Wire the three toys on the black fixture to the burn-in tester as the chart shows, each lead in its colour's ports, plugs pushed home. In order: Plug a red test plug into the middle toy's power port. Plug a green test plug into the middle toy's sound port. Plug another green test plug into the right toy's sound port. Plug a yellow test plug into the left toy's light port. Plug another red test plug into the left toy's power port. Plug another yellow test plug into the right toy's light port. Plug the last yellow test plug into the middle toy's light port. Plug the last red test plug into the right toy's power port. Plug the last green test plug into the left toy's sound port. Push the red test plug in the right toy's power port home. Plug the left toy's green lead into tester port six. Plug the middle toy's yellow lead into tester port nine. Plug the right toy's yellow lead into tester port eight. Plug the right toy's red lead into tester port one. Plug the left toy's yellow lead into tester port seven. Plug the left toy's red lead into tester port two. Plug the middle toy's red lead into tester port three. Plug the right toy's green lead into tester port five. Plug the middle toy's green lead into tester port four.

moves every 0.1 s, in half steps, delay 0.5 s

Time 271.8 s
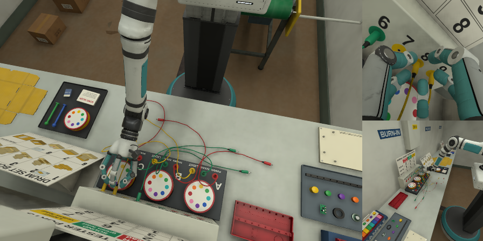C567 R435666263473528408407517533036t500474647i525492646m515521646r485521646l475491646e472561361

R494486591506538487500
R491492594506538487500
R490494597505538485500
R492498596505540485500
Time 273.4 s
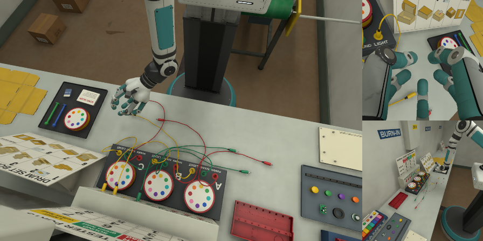C567 R433660331425554462476531592036t500474647i525492646m515521646r485521646l475491646e483528370

R494574543504530488500
R496572521503524490500
R496558506502516495500
R497542499503510497500
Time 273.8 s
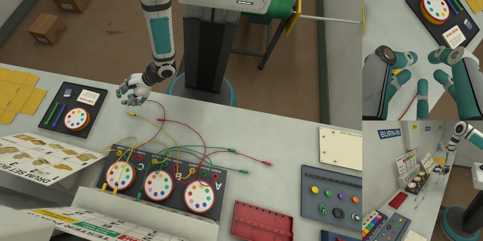C567 R431675351424564490510527596036t500474647i525492646m515521646r485521646l475491646e480534368

R499524498
hold
hold
hold
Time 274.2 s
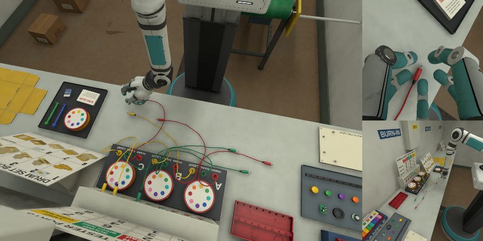C567 R430690361428569507532524592036t500474647i525492646m515521646r485521646l475491646e475545364

R494508507499496498500
R493514514499492498500
R493520514499492498500
R495524509
R497524503
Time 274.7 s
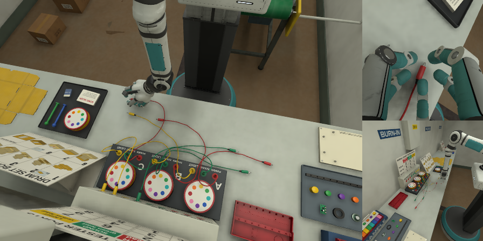C567 R430693361429570510534522591036t500474647i525492646m515521646r485521646l475491646e475550363

R497520499
hold
hold
Rr500500501
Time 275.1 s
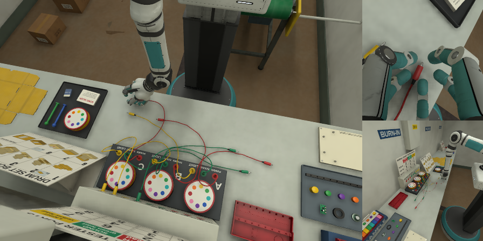C567 R429695363429571507531523592036t500474647i525492646m515521646r485521646l475491646e472551364

hold
hold
hold
R497506499
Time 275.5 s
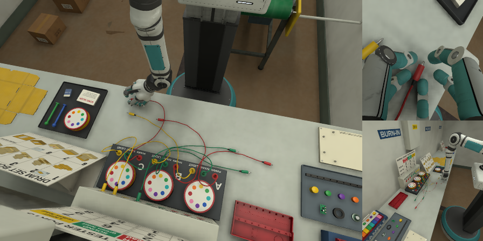C567 R429698364429571506530523593036t500474647i525492646m515521646r485521646l475491646e471554364

Rr499500500
hold
Rr499501500
R499506498l500501500
hold
Rt500503500i497501500m499498500r501498500l502502500
R497510499t500507500i494502500m496495500r503495500l505502500
R497514499t500505500i491503500m495492500r502497500l508503500
R497514499t500505500i495502500m497496500r502497501l503501501
R497512497t500505500i495502500m497496500r501497501l502502501
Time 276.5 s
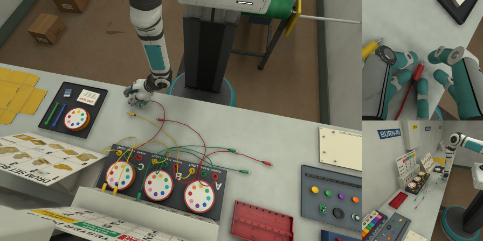C567 R429698364430571506530523593035t500474647i525492646m515521646r486520646l476491646e471554364

Rt500504500l502502501
R497504497t500502499i496501499m498497499r499498500l501503500
R497494497t500505497i491503496m495492496r502493497l506505497
R497480497t500501500i499500500m500499500r498497500l500503500
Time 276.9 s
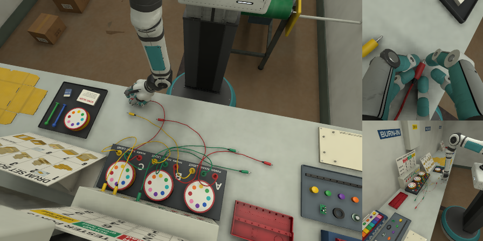C567 R429699364430571506530523593025t500479647i520493647m512517647r489517646l481493646e471555363

R497470497t500499501i502499501m501501501r498497501l500503500
R497474497502500499500m502503502r497497501
R496484495r498496500l500504500
R497494497i501500500
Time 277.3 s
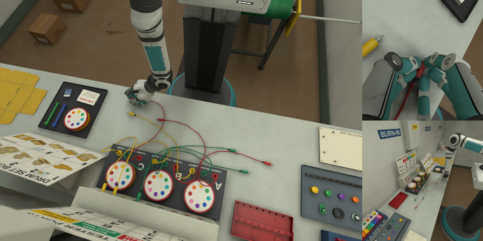C567 R430700364430571506530523593017t500484646i516495647m510513647r492515646l485492647e471556363

R497500497r499495499l501505499
Rr499495498
Rr499494498l502505498
Rl503505498
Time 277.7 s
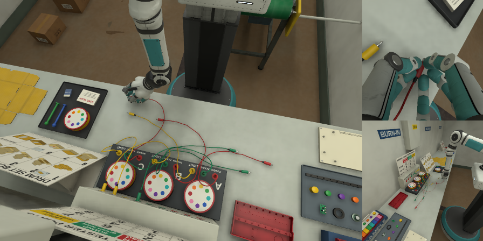C567 R429694364430571506530522593017t500484646i515495646m509512646r491516648l484493647e472550365

Rr499494497
Rr499493497l503506498
R497502499l504506498
R497482499500496500500
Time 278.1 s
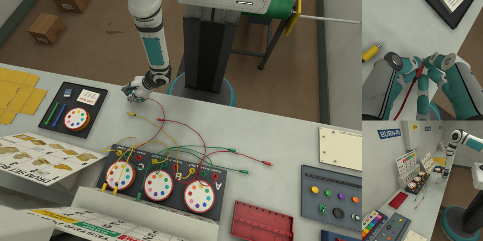C567 R429692364430571506530522593017t500484646i515495646m509513647r490515648l483494648e472548365

R498456496498490501500r499493497l504506497
R504426490497484499500r499492497l504507497
R515406483497478499500l505507497
R537414468496472502500
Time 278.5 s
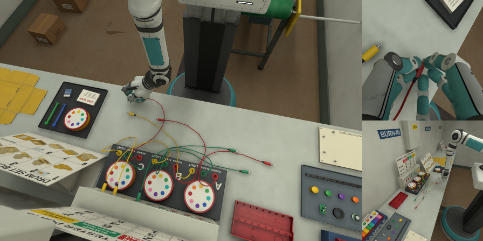C567 R429692364430571506530522593017t500484647i515495646m509513647r490515647l483494648e472548365

R558436451494468502500r499491497l505507497
R568454440494466500500
R571466437496464500500l505508496
R574474433496464500500r499491497
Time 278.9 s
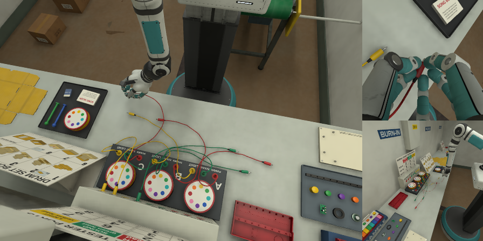C567 R430682363429571500523523594017t500484647i515495646m509513647r490515647l484494647e474538369

R575476431494466500500r499490497
R577480428494466500500
R576484426494466500500l505509496
R572488423496468500500
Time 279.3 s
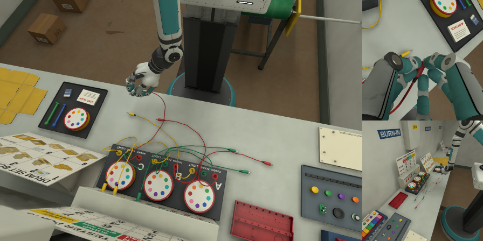C567 R442666353431570481501527596017t500484647i515495646m509513647r491515647l484494647e484523373

R566492419496468500500r499490496
R565496415496468500500
R565500411496470500500r499489496
R564502407496472500500l505510495
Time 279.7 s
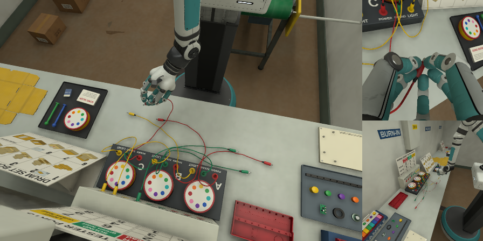C567 R462659336439568459472531591017t500484647i515495646m509513647r491514647l484494647e496517373

R560504404496474500500r498489496
R554510400496474500500
R551514397496476500500
R548518396496476500500l505511496
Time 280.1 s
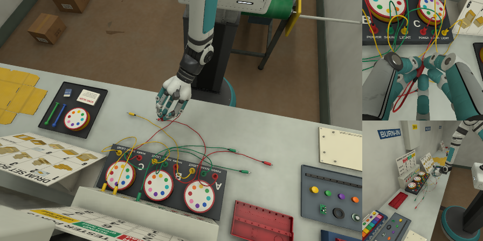C567 R476656321449566445454533583016t500484647i515495646m509513647r491514647l484494647e505516372

R543520394496476500500r498488496
R539518394496478500500
R539518394497478499500
R537522394497478499500r498488495
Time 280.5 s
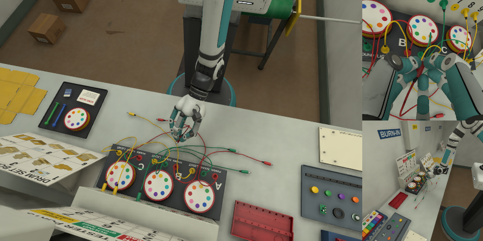C567 R490656300460564434438535571016t500484647i515495646m509513647r491514647l484494646e512520368

R533526394496480500500l506512495
R520532406496482500500
R507536422497486499500r497488495
R494534442497492499500
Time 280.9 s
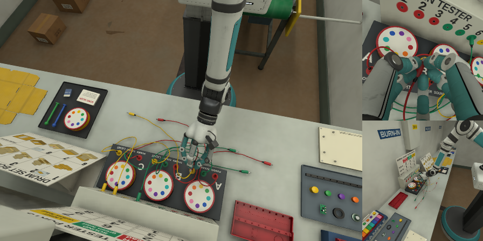C567 R501660277472561426427536558016t500484647i515495646m509513647r491514647l484494647e515528362

R489526461499494498500l507512495
R489516479r497487495
Rl507513495
hold
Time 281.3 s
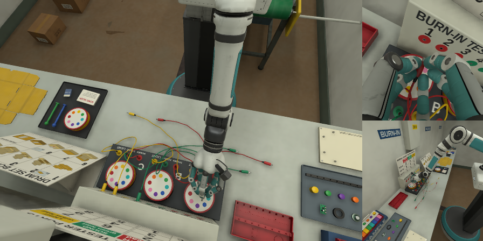C567 R510665253483560422419537545016t500484647i515495646m509513647r491514647l484494647e516541355

hold
hold
Rr497486495
hold
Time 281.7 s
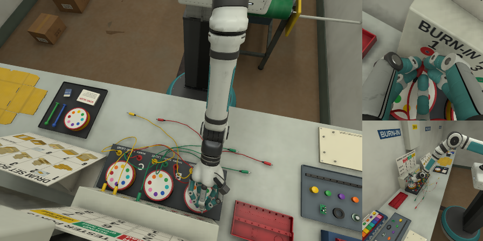C567 R509669245486560421417537542016t500484647i515495646m509513647r491514647l484494647e514549352

R495504498
hold
Rr497485495l507513494
hold
Rl507514494
hold
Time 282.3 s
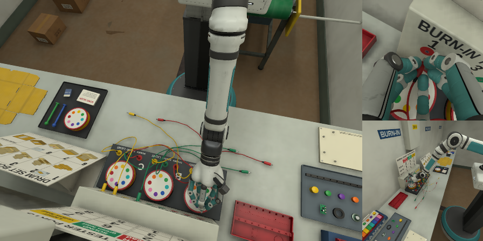C567 R509669245486560421418537542017t500484647i515495646m509513647r491514647l484494647e514549352

R494504496r496485494
R493506488
R492508481r496484494
R493508483
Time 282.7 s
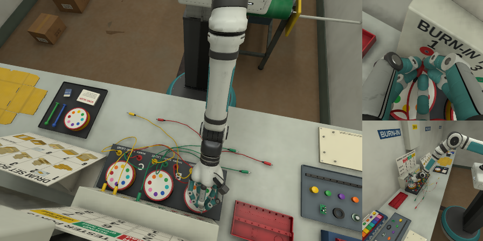C567 R509669245486560421418537542016t500484647i515495646m509513647r491514647l484494647e514549352

R493506488
R494502490l508514493
R494502491r497484493
R494502491
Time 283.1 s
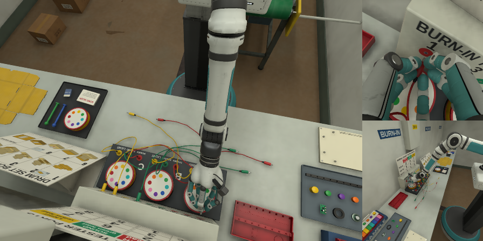C567 R508670244486560421418537542017t500484647i515495646m509513647r491514647l484494647e514550352

R494502491
R495502493
Rr497483493
Rl508515493
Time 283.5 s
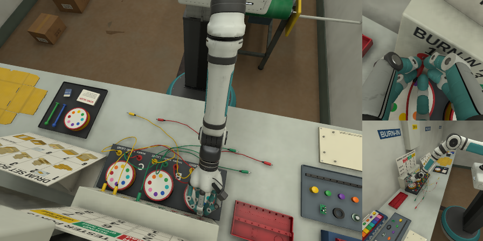C567 R508670242486560421418537542017t500484647i515495646m509513647r490514647l484494647e513552351

hold
R496502495496500502500
R493500494492502501500
R493498494486502503500l509515492
R493496494483502505500r497483493
R495498493484502502500
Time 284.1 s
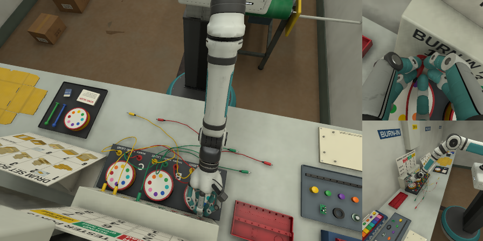C567 R508670241486560421418537542016t500484647i515495646m509513647r490514647l484494647e513553351

R494500491487500501500r497482493
R496500491492500501500
Rl511515491
Rr498481492l512515491
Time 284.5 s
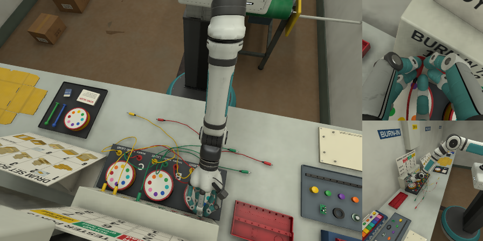C567 R507669241485554417417538541017t500484647i515495646m509513647r490514647l483495647e514553351

hold
Rr499481492l513515491
R494500490
R493502488r499481491l514515490
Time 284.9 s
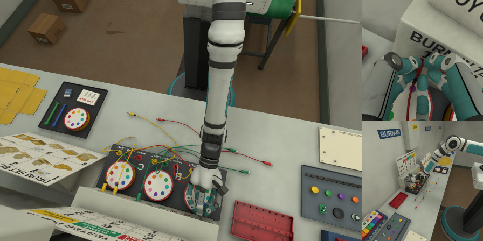C567 R507669241484549414417540539017t500484647i515495646m509513647r489514647l482495647e514555350

R493502488r499480491
R493500488
R492500486r499480491l515515489
hold
R493500488r500480491
R493500488l516515489
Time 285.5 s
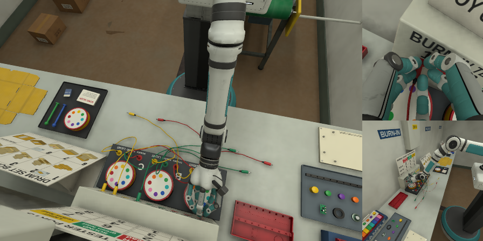C567 R507669241484549414417540539017t500484647i515495646m509513647r490514647l482495647e514555350

hold
R495500487
Rl516516488
R493498488r499480491
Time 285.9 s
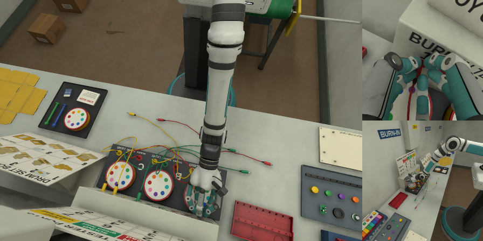C567 R507669240484549414417540539017t500484647i515495646m509513647r490514647l482495647e514556350

hold
Rl517516488
Rr500480490
R496504500498500501500t500497500i503499500m502503500r498482491l514516488
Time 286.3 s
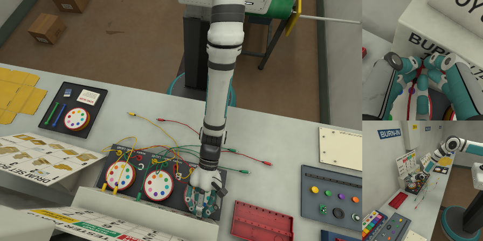C567 R507669240484549414417540539016t500484647i515495646m509513647r490514647l483494647e514556350

R496504500494500502500t500494500i506498500m504506500r495486491l510515489
R496506500489500505500t500491500i509497500m506508500r492490492l505514489
R498510501485502506500r491491493l504514490
R499518503481502508500r491492494l504513491
R500522506482500509500i504499501r491493496l504513493
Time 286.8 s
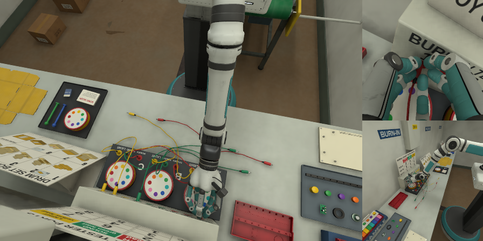C567 R507669240484549414417540539016t500484647i515495646m509513647r490513647l483494647e514556350

R504526509484500509500i503499501l503513494
R505530511488500507500i501500501r490494499l502512496
R502530510491500506500r490495501l500512497
R501524508r489496502l499512499
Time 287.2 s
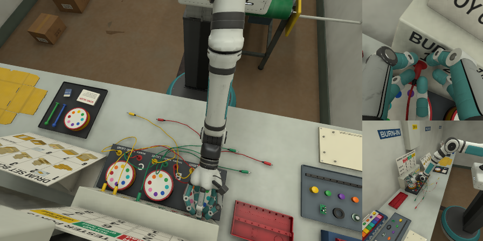C567 R507670239482541411416540536030t500475647i522493646m515520647r488515643l481494644e514558349

Rr494500503l497508501
Rr501503503l496505502
Rr504503502l495503502
Rl495500502
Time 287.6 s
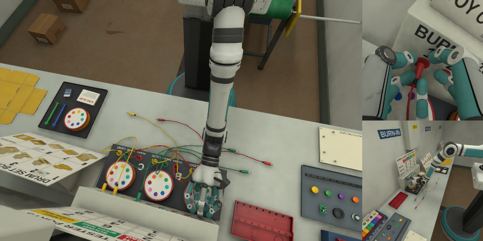C567 R507672241480529406413539531032t500474647i525492647m515521647r486515642l482495642e516566348

Rr504500500l495497503
R499504498r503501500l496495503
Rr504503500l498493503
Rl499492502
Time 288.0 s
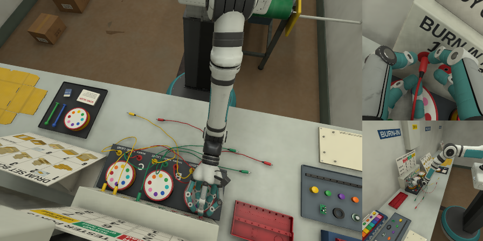C567 R508674241479528406413538531038t500474647i525492647m515521647r476516646l479504642e516569348

Rl501491501
Rl501493500
Rt500501500i498500500m499499500r501499500l503496500
Rt500504500i495502500m497496500r503496500l506501500
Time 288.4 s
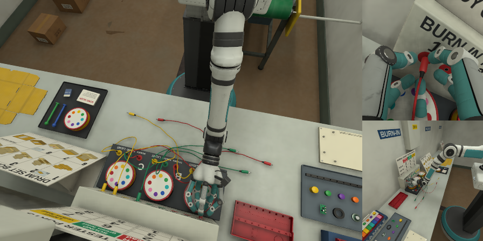C567 R508674241479528406413538531036t500474647i525492647m515521647r482519647l474501646e516568348

Rt500505500i494502500r503495500
Rt500505500i494502500m497496500r503495500l506503500
Rt500505500i494502499m497496500r504495499l506503499
Rt500505500i494502499m497496500r504495499l506503499
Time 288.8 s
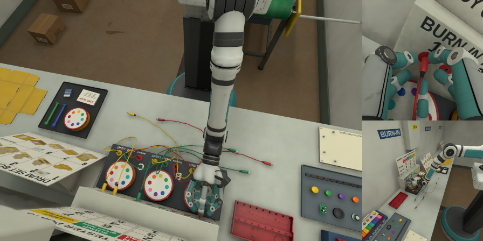C567 R508674241479528406413538531036t500474647i525492647m515521647r485521647l474492647e516568348

Rt500505500i494502500m497496500r504495500l506502500
Rt500505500i495501500m496495500r503496500l505502500
Rt500505500i495501500m496495500r503496500l505502500
Rt500505500i499500499m496495499r503495499l506502499
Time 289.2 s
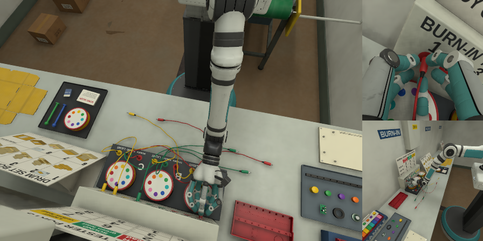C567 R508674241479528406413538531025t500479647i519494647m513517647r488517647l480493647e516568348

Rt500505500m496495499r502497500l506502499
Rt500504497i492503496m496494496r504494496l507502496
Rt500516490i476508486m486481485r514481485l522507485
Rt500524483i465511474m479472473r520472473l533510473
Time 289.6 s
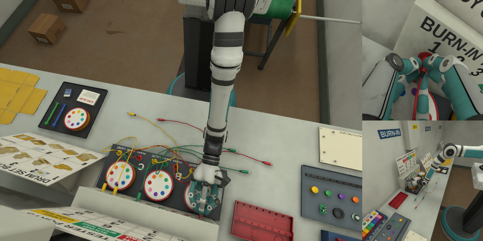C567 R508674241479528406413538531015t500485647i514496647m510513647r491512647l486496647e516568348

Rt500522486i468510477m481474476r518475477l530510476
R498504494t500524483i466511472m480472472r520472473l533511472
R496504491t500526481i463512468m478469468r522470469l536511468
R495502489t500528478i461513463m476467463r524468464l538512463
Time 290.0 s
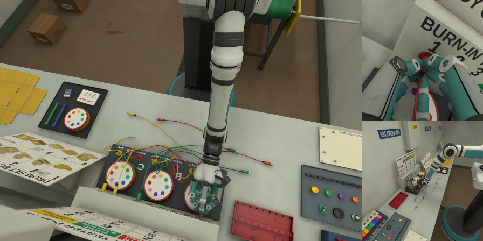C567 R508674241479528406413538531008t500488647i513496647m508510648r493510647l489496647e516568348

R495500487
R494500485i461512464m477467464
R493502483l538512464
hold
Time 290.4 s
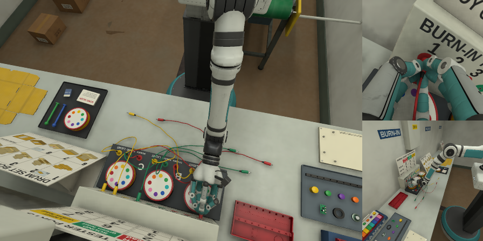C567 R508674241479528406413538531006t500490646i511497647m506509647r493509647l490497647e516568348

R494500485
hold
hold
R495502487t500526481i463511467m478468467r523469467l536511467
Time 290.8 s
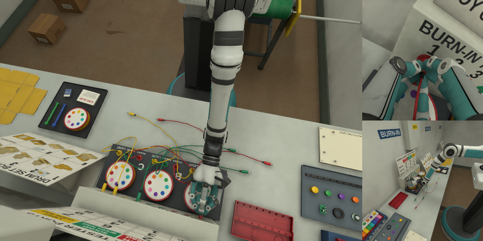C567 R508673241479528406413538531005t500490646i510497646m506510647r493509646l490497646e516568348

R496502491t500513490i478507482m487480482r514482482l522507482
Rt500494498i501499496m502500496r499501496l498499496
R497504493t500484501i514495500m509511500r492512500l486495500
R497504499t500483502i516495501m511513501r491514501l484495501
R500504504i516494502m510513502r491513502l484495502
R500502511t500496500i506498501m504505501r496505501l493498501
R502502514r499501501l499500501
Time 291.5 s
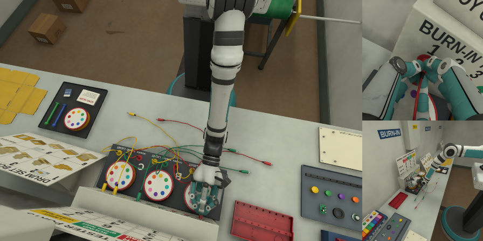C567 R508673241479528406413538531005t500490646i511497646m506510647r493509646l490497647e516568348

R502496514t500501500i498501500m499499500
R499492513r501499500
R497484510i499500500
R496480506
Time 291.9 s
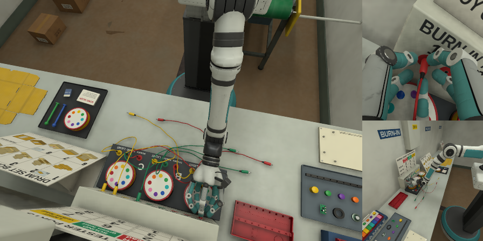C567 R508674240479528406413538531032t500475647i522493646m514519646r486519646l478493646e516568348

R494474502
R494470502
R496470506
R496468512499502498500
